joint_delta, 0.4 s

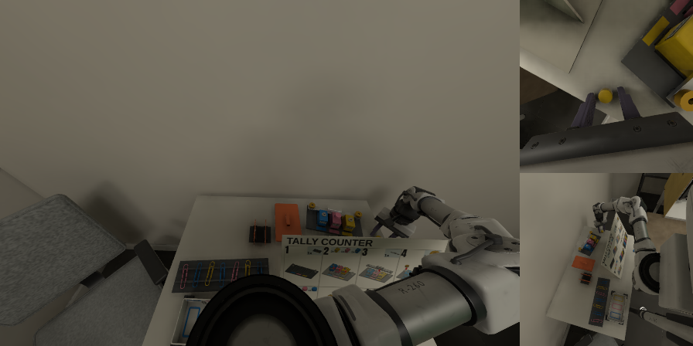R joints 79 99 -132 65 -55 70 -160, 571 -474 17, -15 17 -97, 75 66 0, 40. Torso joints 682. Base. Camera 251 2 696, 71 2 -71, 2 -100 0

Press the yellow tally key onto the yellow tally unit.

R504500503504499496499460 B500500500
